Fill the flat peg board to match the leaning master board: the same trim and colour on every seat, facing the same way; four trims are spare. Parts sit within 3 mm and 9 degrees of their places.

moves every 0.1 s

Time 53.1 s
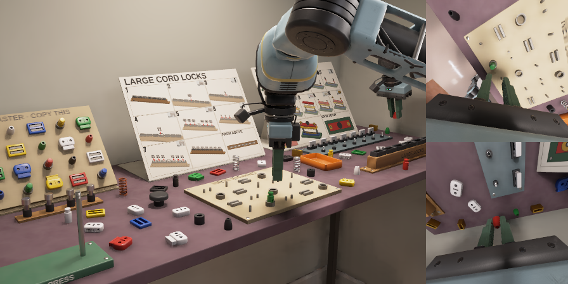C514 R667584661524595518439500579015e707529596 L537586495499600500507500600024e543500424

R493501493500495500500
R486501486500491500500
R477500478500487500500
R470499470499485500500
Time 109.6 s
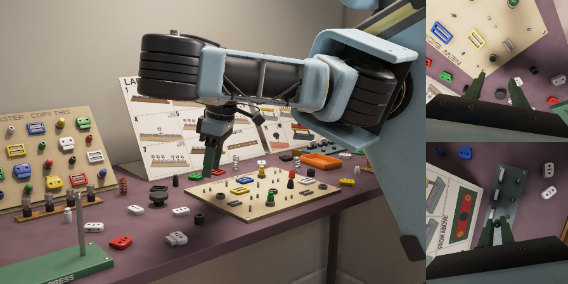C514 R624584642512596527591501459016e694532613 L498585498484599505476501403051e487520422

R460500467499487500500 L482500467499483497500
R461500467500487500500 L484501467499483496500
R462501466500487500500e467495518 L486502467499483496500
R462501465500487500500e462496516 L487502466500483497500
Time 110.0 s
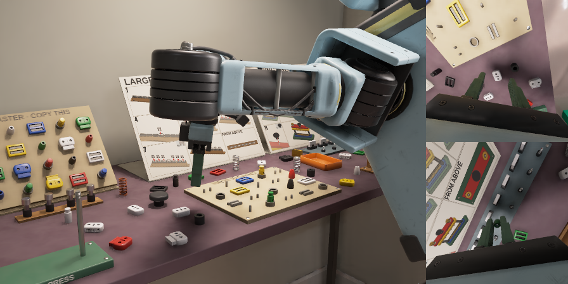C514 R607584627506596529598500478016e680531621 L491585483489599500502500400051e493524406

R462499464500487500500e460497516 L490502464500483497500
R462500462499487500500e455497514 L492501463500483497500
R462499461499487500500e452497512 L493501463500483497500
R461498460499487501500 L493501464501483497500
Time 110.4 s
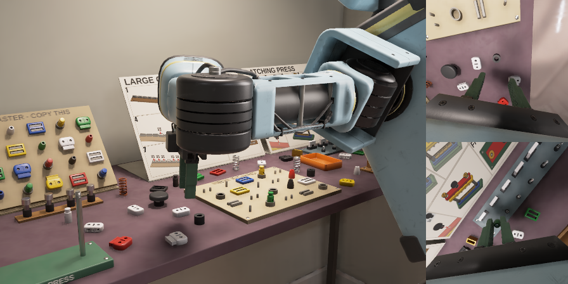C514 R590584610501596529600500498016e660530627 L488586467494600499528501404051e504531392

R463500459500487500500 L494504466501483496500
R465502458500487500500 L495506470501484497500
R467502458500487500500e446499497 L496510477501487498500
R468501458499487500500e446497492 L497513485501491498500
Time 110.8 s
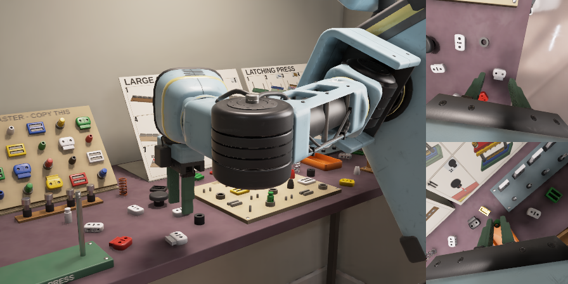C514 R577584594496596529599500516016e635530627 L486588455499600500548501412051e514537382

R468502457499487500500e446499488 L498511492500495499500
R469502456500487501500e447501484 L499506498
R469500455500487501500e448500480
R469500454499487500500e450500477 L500501500
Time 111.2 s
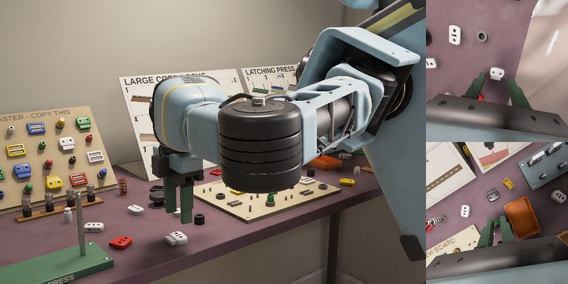C514 R561585572489596527593500537016e611529620 L485592452500600500554500416051e516538381

R469500454499486500500e454500475
R469499456500486501500e458500473
R470500457500487501500e460500469
R471500458500487500500e464500469
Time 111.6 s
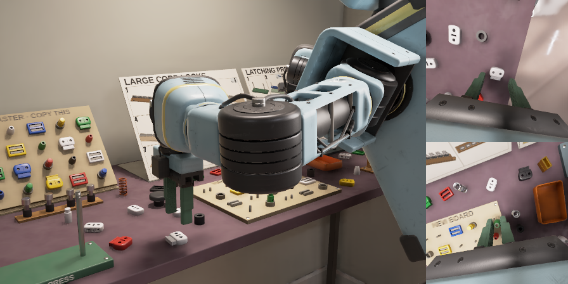C514 R548585552484596524583500555016e591529607 L485592452500600500554500416051e516538381

R471499457500487500500e466499466
R471499455500487501500e469498465
R471501456499487501500
R472505460499487500500 L500500500
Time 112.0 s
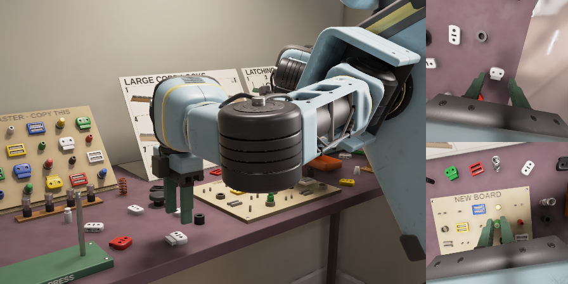C514 R535585532480596521571500571016e578529591 L485592452500600500554500416051e516538381

R477513468500489500500
R484519478500492501500
R492518490500495501500
R498513499
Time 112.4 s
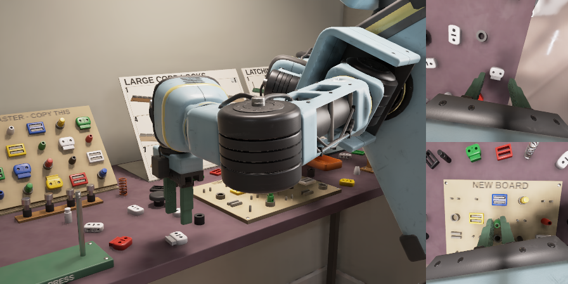C514 R528591521477596518561500579016e572533582 L485592452500600500554500416051e516538381

R501507501
R501504501
hold
hold
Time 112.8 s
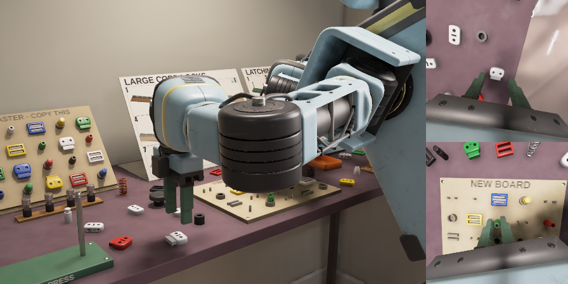C514 R528594522477596518561500579016e572535582 L485592452500600500554500416051e516538381

hold
R501503500 L499513499
R501506500 L498525498500499500500
R500507500 L499524499
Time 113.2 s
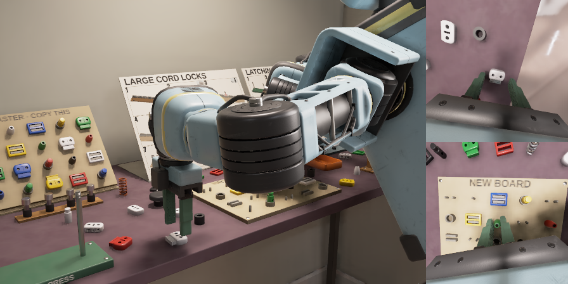C514 R528595522477596518561500579016e572535582 L484599451500600500555500416051e516538381

R500507501 L501516500
R501508501 L501510501
R501509500e500502500 L501507501
R501510500e500502500 L501505500
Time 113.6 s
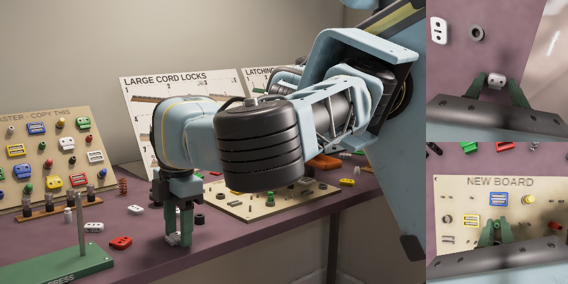C514 R528598522476596518561500579016e572537582 L485603452500600500555500416051e515538381

R500508501e500503500
R500504501e500502500
L500500500
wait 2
R501502500500500500515 L500500500500500500478
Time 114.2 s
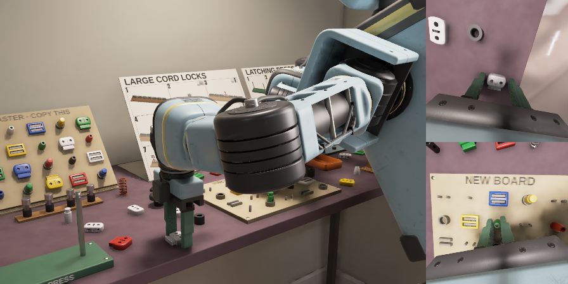C514 R528600522477596518561500579016e572537582 L485603452500600500555500416051e516538381

R501502500500500500510
hold
hold
R500495500 L500495500
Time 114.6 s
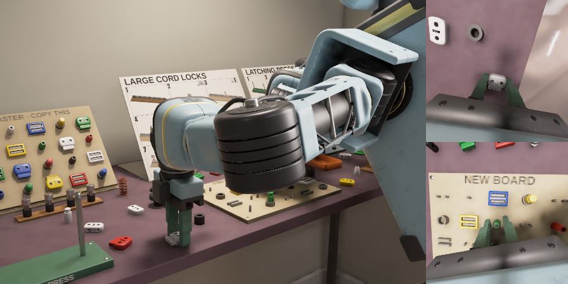C514 R528600522477596518561500579026e572538582 L485603452500600500555500416037e516538381

R500488501 L501485500500500500492
R501479502 L502474501
R502472503 L502466502
R504472506 L505467505
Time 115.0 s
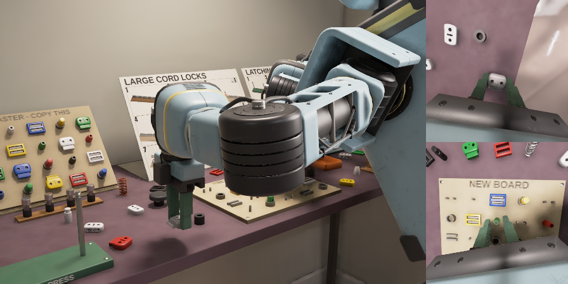C514 R529592523477596518561500579026e573534583 L485593452499600501554501416037e516539381

R507478512e507485512 L510474509
R506486512 L509484509
R503494506 L504493505
hold
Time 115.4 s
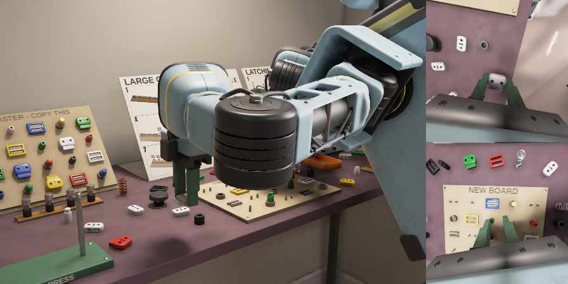C514 R531585527477596518561500579026e575529587 L489585455500600500554500416037e514537383

L500501500
hold
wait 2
L500500500
L500500501
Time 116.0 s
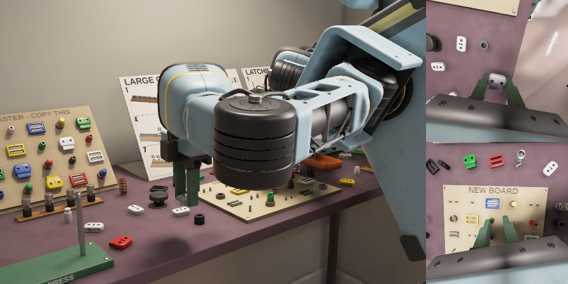C514 R531585527477596518561500579026e575529587 L489585455500600500555500416037e514537383

L500499502
L501499502500501499500
L501499502
L500499503501501500500
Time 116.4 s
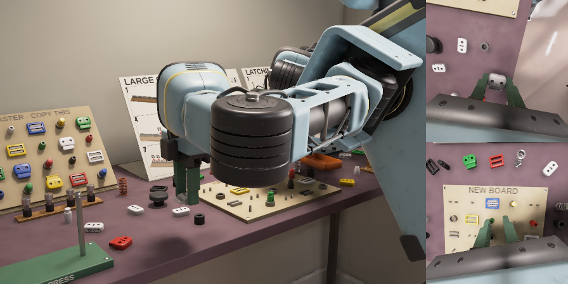C514 R531585527477596518561500579026e575529587 L489585456501600500554500416037e513537383

L500499503
L501499503e498502503
L501499504500501499500e497504503
L501498504501501499500e497504504
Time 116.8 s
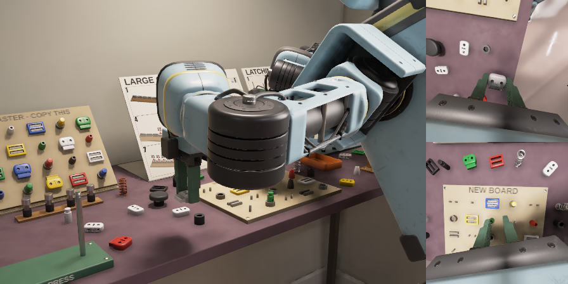C514 R531585527477596518561500579026e575529587 L489584458501600501553501415037e512538384

L501498504501501500500e498502502
L501498504501501500500e498502503
L501497505e497501502
L500497505500501499500e496500503
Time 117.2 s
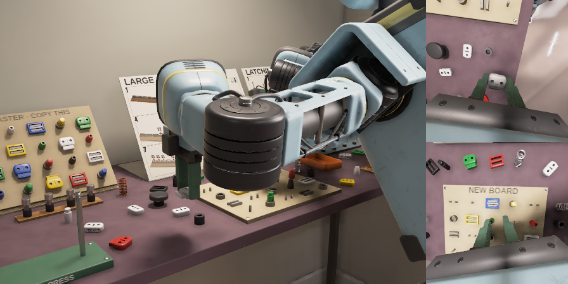C514 R531585527477596518561500579026e575529587 L490583460501600503552501414037e511538385

L501498505500502499500e496500503
L500496505501502500500e497500503
L501496504e497500504
L501496504500501500500e496500505
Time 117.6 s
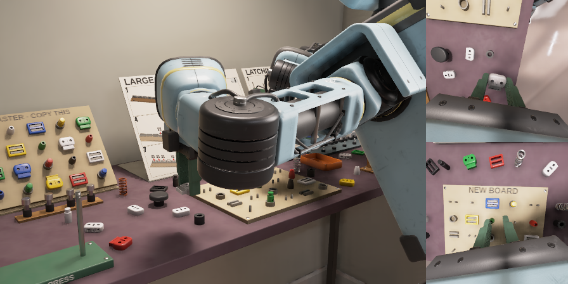C514 R531585527477596518561500579026e575529587 L490582462502600503550502413037e509538387

L500496504500502500500e496498504
L499495504500502500500e496498505
L500495504e496499504
L500494504500501500500e496498505
